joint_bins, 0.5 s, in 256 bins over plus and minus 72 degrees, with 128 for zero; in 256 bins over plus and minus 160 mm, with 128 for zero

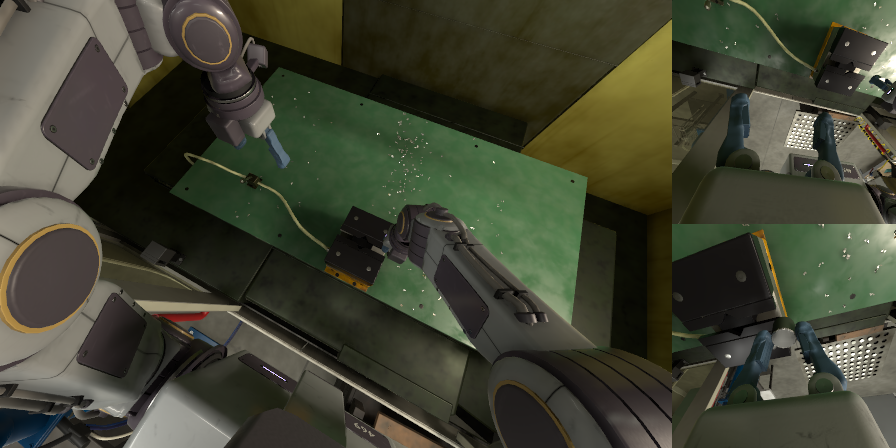R joints 140 -15 25 95 7 -43 23, 396 -40 188, 0 0 -100, 0 -100 0, 25. L joints 162 -9 -31 86 -67 -72 39, 377 250 416, 0 0 -100, 0 -100 0, 72. Torso joints 772. Base. Camera 210 25 719, 32 16 -93, 45 -89 0

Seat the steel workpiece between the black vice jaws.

113 119 142 106 150 123 124 0 128 128 128 128 128 128 128 255 128 128 128 128
